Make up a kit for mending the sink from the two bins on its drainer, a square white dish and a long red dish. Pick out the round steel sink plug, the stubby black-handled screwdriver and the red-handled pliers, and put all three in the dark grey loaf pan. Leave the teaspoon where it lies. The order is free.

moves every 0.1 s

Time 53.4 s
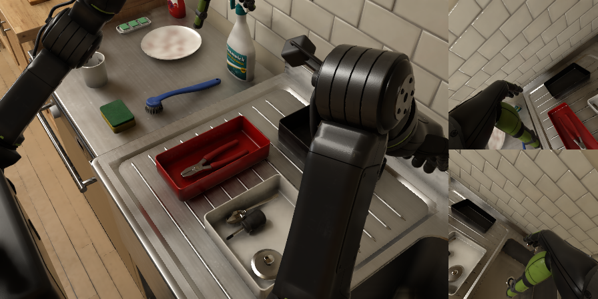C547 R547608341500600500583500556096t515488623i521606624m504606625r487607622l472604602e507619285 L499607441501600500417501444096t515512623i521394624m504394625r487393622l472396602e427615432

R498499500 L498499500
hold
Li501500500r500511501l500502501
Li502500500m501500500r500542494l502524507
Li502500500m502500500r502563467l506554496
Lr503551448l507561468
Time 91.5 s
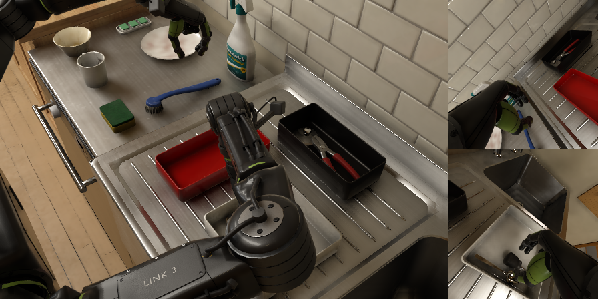C547 R512682380490598517556519419038t515521624i524574625m506575625r490540565l478539559e511613319 L479645467500600500407500462028t516475624i524432625m506432625r490460566l479461560e384619464

R500528497e501509504
R501524496e502511503
R502518494
R502511494
R501506495
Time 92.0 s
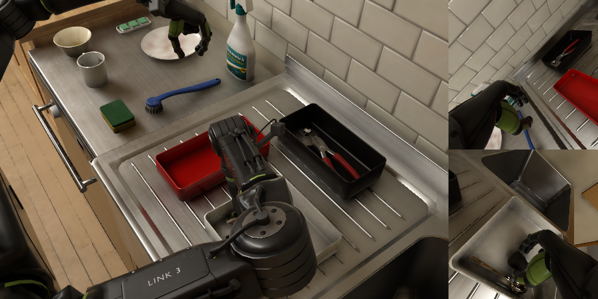C547 R513692378491598517555519419044t515517624i524575625m506576626r490540566l478539559e512617319 L479645467500600500407500462028t516475624i524432625m506432625r490460566l479461560e384619464

hold
hold
Rt499500500i500496500m500495500
hold
Ri500496500m500495500
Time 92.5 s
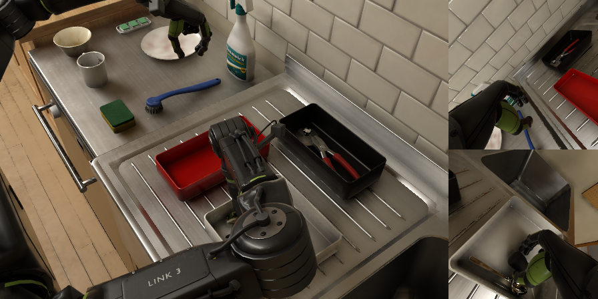C547 R513693378491598517555519419040t515516624i524572625m506571625r490540566l478539559e512617319 L479645467500600500407500462028t516475624i524432625m506432625r490460566l479461560e384619464

Rt500501500i500496500m500495500
Ri500496500m500495500
Rt500501500i500496500m500495500
Ri500496500m500495500
Ri500496500m500495500
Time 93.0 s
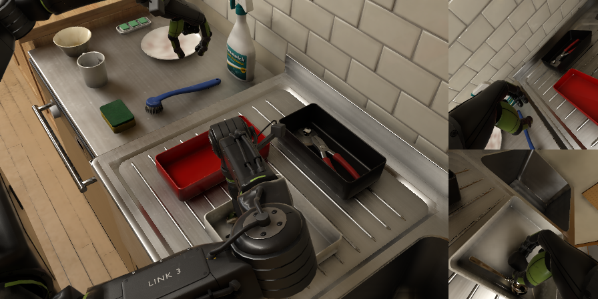C547 R513693378491598517555519419034t515516624i524566625m506564626r490540566l478539559e512617319 L479645467500600500407500462028t516475624i524432625m506432625r490460566l479461560e384619464

Ri500496500m500494500
Ri500496500m500494500
Ri500501500m500494500
Rt501508499i500498499m500497498
Rt502521496i499493498m500493496r500500497l500500498
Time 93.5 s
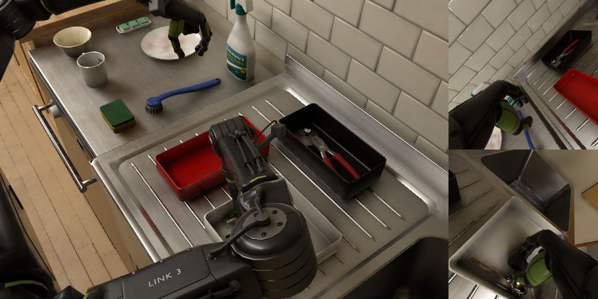C547 R513693378491598517555519419029t515517624i524564625m506559626r490540566l478539559e512617319 L479645467500600500407500462028t516475624i524432625m506432625r490460566l479461560e384619464

Rt503533492i498486496m499488493
Rt503534490i497484495m499485492r500500497l501500497
Rt503534490i497483494m499483492r500500497
Ri497482494r500500497l501501498
R501499499r500500497l501501498
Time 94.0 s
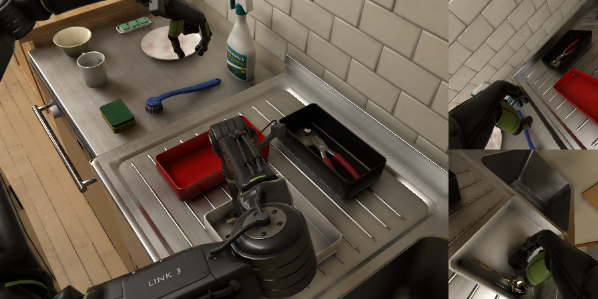C547 R513693378491598517555519419026t515519624i523563625m504558625r490540561l479540555e512617319 L479645467500600500407500462028t516475624i524432625m506432625r490460566l479461560e384619464

Ri498483494r500500497l500500498
Rt503534489l500500498
R500499499r500501497l500500498
hold
Rt502534489l500501498
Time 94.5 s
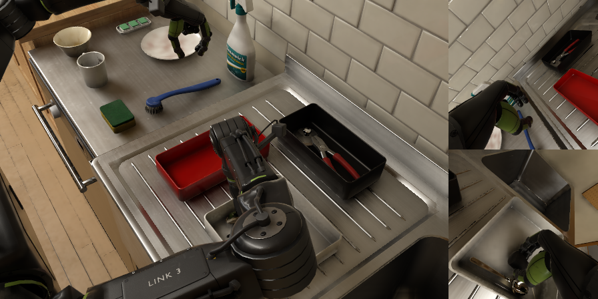C547 R514693378491598517555519419026t515519624i523563625m504558625r490541558l479540552e512617319 L479645467500600500407500462028t516475624i524432625m506432625r490460566l479461560e384619464

R500495499
R500488499r499501499
R500479498
R499472498
R499468499r500501499l500501500
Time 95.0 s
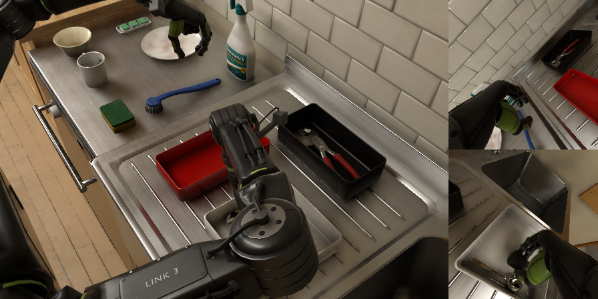C547 R514683378491598517555519419025t514520624i524563625m504558625r490542557l478541551e511614318 L479645467500600500407500462028t516475624i524432625m506432625r490460566l479461560e384619464

R500464499500499500500e495480496
R502464501500497501500e491473498
R506468504500496500500e491477501
R511476507500496500500e494488504
R514485510500496500500e496496507
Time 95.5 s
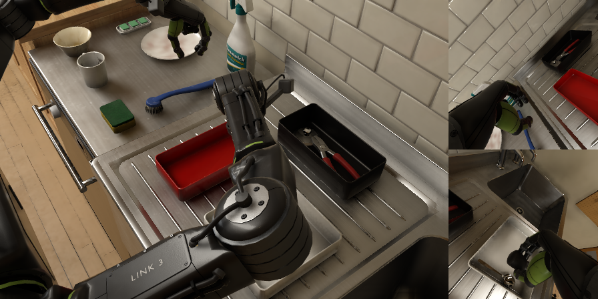C547 R517668381490598516560519422025t514520624i524563625m504558625r490542556l478542551e508603318 L479645467500600500407500462028t516475624i524432625m506432625r490460566l479461560e384619464

R512493508500497500500
R506497503
hold
hold
Ri497482493r500501500
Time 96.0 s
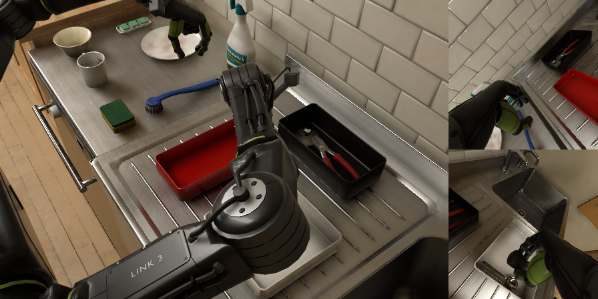C547 R520667383489598516561519423025t514520624i524563625m504558625r490543556l478542551e507603319 L479645467500600500407500462028t516475624i524432625m506432625r490460566l479461560e384619464

R505499503500497499500
R515499511499492499500
R522500517498487498500
R524499519498484497500
R523499518498482497500
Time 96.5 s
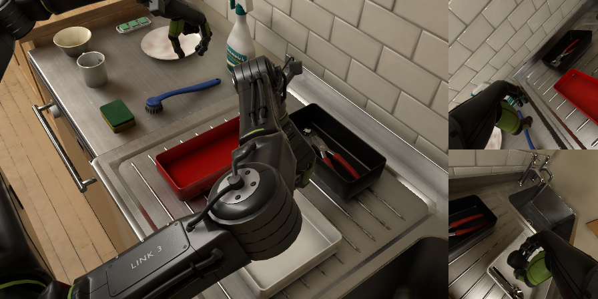C547 R529667391489599511576515437025t514520624i523563625m504558625r490543556l478542551e506605325 L479645467500600500407500462028t516475624i524432625m506432625r490460566l479461560e384619464

R522498517498482496500
R521498515498482496500e495503512
R519498515499482496500e496502510
R519498515499482496500
R519499515499482496500
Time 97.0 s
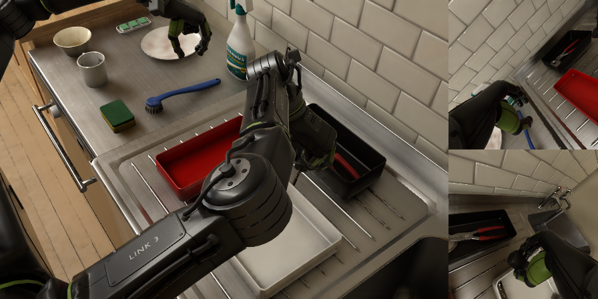C547 R540667400493600504593508465025t514520624i523563625m504558625r490543556l478542551e504607330 L479645467500600500407500462028t516475624i524432625m506432625r490460566l479461560e384619464

R519499514499482496500
R518499514500482496500
R518499514500482496500
R519498514500482495500
R520499515501482495500
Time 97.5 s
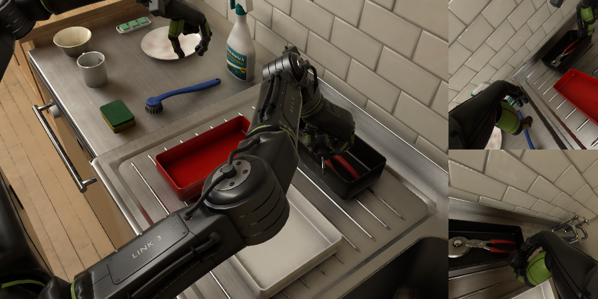C547 R551667409499600501600501498025t514520624i523563625m504558625r490543556l478542551e504611333 L479645467500600500407500462028t516475624i524432625m506432625r490460566l479461560e384619464

R520500516501482496500
R521502516501483496500
R522503516501484496500
R519506514501486497500
R514509510501489498500
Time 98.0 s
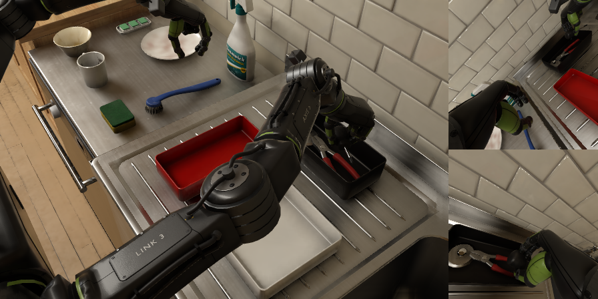C547 R562670418504600502596496527025t514520624i523563625m504558625r490543556l478542551e502619339 L479645467500600500407500462028t516475624i524432625m506432625r490460566l479461560e384619464

R507508506502493498500
R503503501
hold
hold
hold
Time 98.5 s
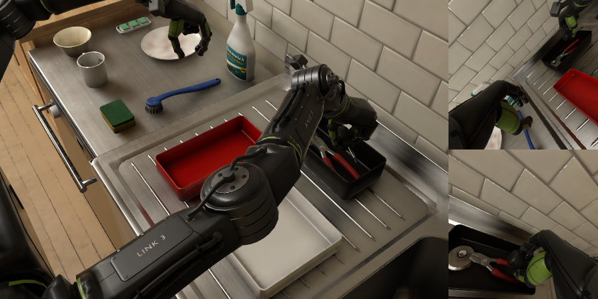C547 R564671419505600504595494531025t514520624i523563625m504558625r490543556l478542551e502622340 L479645467500600500407500462028t516475624i524432625m506432625r490460566l479461560e384619464

hold
hold
R498499498
hold
hold
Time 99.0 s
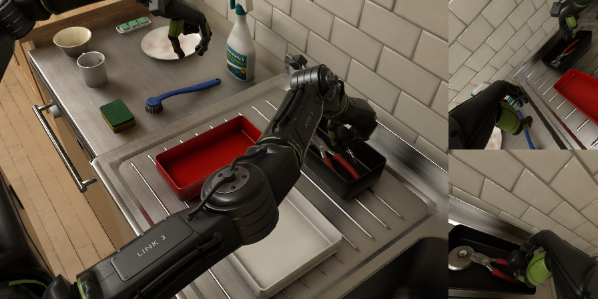C547 R563671419505600504595494531025t514520624i523563625m504558625r490543556l478542551e502622340 L479645467500600500407500462028t516475624i524432625m506432625r490460566l479461560e384619464

hold
R497507496500499500500e502502499
R496516495500498500500e504503496
R497523495
R499526496
